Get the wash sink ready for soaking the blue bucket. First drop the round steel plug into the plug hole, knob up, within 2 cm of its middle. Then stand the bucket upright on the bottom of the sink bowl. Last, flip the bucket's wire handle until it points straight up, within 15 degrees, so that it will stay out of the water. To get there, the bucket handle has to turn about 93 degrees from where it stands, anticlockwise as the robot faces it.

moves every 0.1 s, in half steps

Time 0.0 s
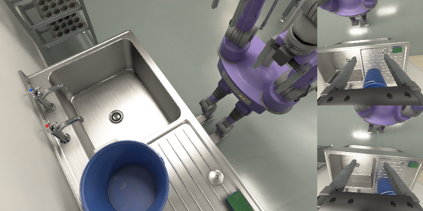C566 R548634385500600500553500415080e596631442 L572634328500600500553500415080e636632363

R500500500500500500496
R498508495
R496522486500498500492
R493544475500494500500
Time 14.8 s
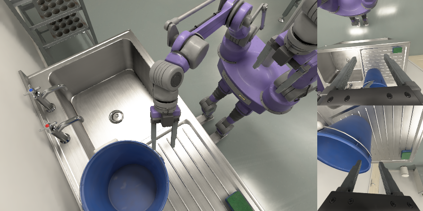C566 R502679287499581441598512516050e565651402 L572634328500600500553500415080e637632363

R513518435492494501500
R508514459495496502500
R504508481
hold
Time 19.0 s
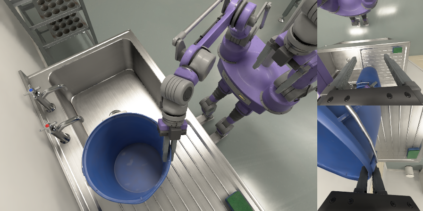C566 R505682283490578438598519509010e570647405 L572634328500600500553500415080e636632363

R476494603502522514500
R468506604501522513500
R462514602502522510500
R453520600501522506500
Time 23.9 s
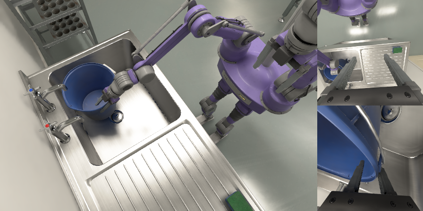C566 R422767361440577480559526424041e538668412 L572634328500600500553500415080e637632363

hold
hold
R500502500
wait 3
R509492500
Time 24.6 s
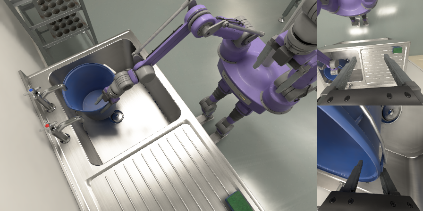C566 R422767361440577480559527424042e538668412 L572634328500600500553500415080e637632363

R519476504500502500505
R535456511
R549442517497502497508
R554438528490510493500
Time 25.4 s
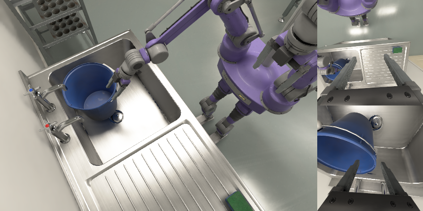C566 R440748375447581476543501410062e554648423 L572634328500600500553500415080e636632363

R526482567464534474506
R520486570463534477500
R517492571463534477503
R512496571462534478500
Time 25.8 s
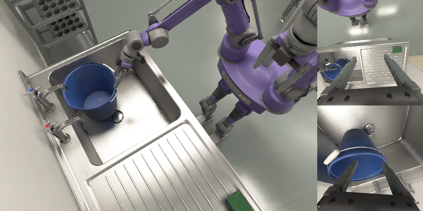C566 R444745390455582466515470406071e558644430 L572634328500600500553500415080e636632363

R505500570462532480500
R500508568462532480500
R493514567461532480500
R483522565459530481500
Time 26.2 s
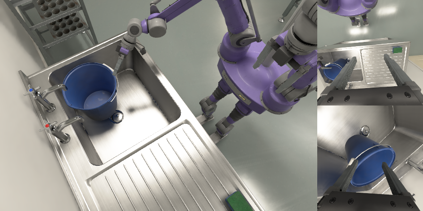C566 R444747405457577453487443419071e556644437 L572634328500600500553500415080e637632363

R476526563459528481500
R473528558460528483500
R473528552463526486500
R479522540474518490500
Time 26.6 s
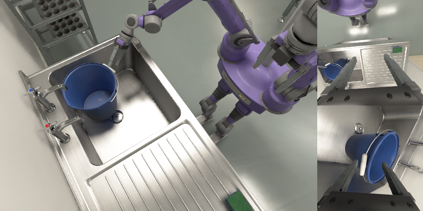C566 R438753417455567441465426443071e546651444 L572634328500600500553500415080e637632363

R485516526482510493500
R492508512490506498500
hold
hold
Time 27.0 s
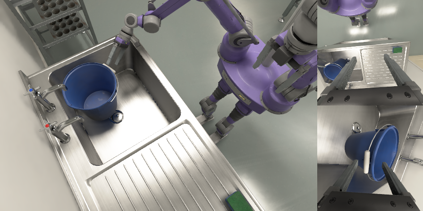C566 R436754420454564438462423449071e542654447 L572634328500600500553500415080e636632363

R496508491
R490516483
R485524472
R483526466500498500500
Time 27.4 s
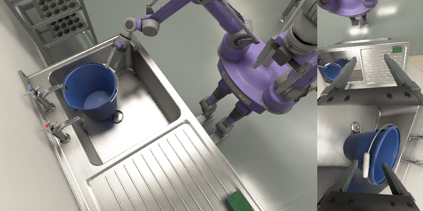C566 R434758415454564438462423449071e540656445 L572634328500600500553500415080e637632363

R483516471
R486498478
R492480488
R498468495
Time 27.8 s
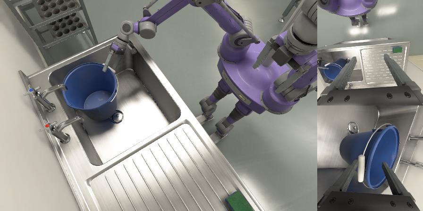C566 R431757411454564438462423449071e538658443 L572634328500600500553500415080e636632363

R499460498
R498452496500500500500
R496448495
R494446492500500500503
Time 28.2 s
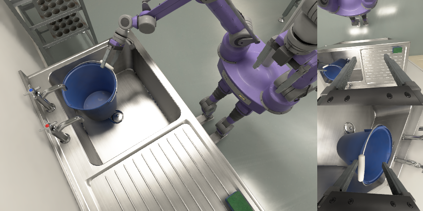C566 R431746410455564438462423448071e543653443 L572634328500600500553500415080e636632363

R490444487504502498500
R485446481509502496479
R481450473515504493500
R476458467522504490460
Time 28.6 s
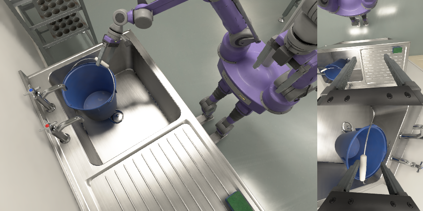C566 R428735405456571445457430443054e548649440 L572634328500600500553500415080e636632363

R470468463527506488500
R468476457529506487479
R467482456530506489500
R464486455532506488500
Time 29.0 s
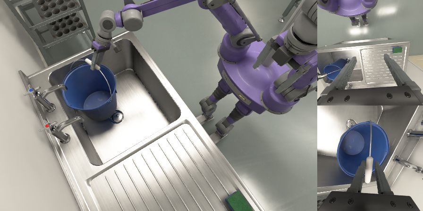C566 R421730396462586465449449431025e545652434 L572634328500600500553500415080e637632363

R464490455530504489500
R467494456526504490500
R470496463521504493500
R477498469517502495503
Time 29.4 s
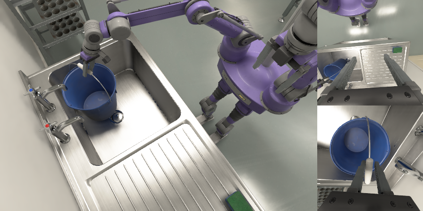C566 R414728387468593483444467424025e536664426 L572634328500600500553500415080e637632363

R483498477514502496500
R489500485509502496500
R494500492504500498495
hold
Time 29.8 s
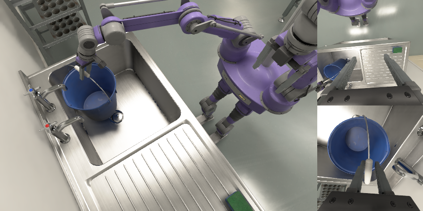C566 R412728384470595488443473423023e530673422 L572634328500600500553500415080e637632363

hold
hold
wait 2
R501498502500500500518
R503494501500500500532
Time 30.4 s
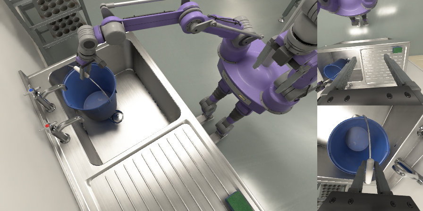C566 R412728385470595488443472423023e530673422 L572634328500600500553500415080e636632363

R505486502
R511478504500500500536
R518464507
R528452509500500500518
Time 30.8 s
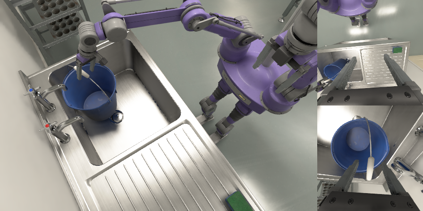C566 R414723386470595488443472423067e533669423 L572634328500600500553500415080e636632363

R539438513
R546432515500500500503
R546432515
R541440514
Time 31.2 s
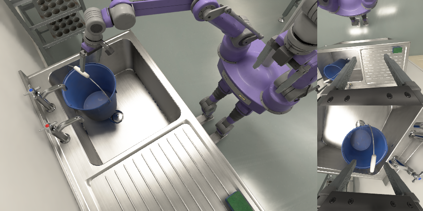C566 R424709389470595488443472423080e542657425 L572634328500600500553500415080e636632363

R531456510
R518472507
R508486503
hold
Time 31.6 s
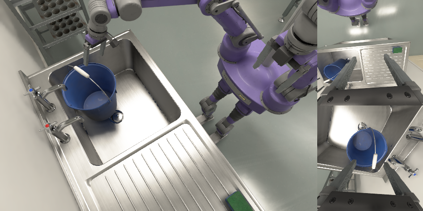C566 R428702390470595488443472423080e546653427 L572634328500600500553500415080e637632363

hold
hold
hold
hold
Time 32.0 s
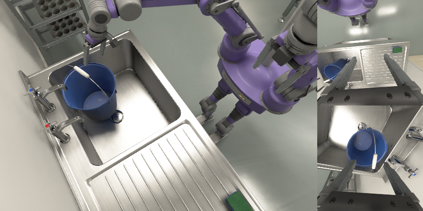C566 R428702390470595488443472423080e546653427 L572634328500600500553500415080e637632363

hold
hold
hold
hold
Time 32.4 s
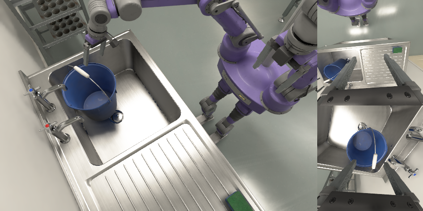C566 R428702390470595488443472423080e546653427 L572634328500600500553500415080e637632363

done
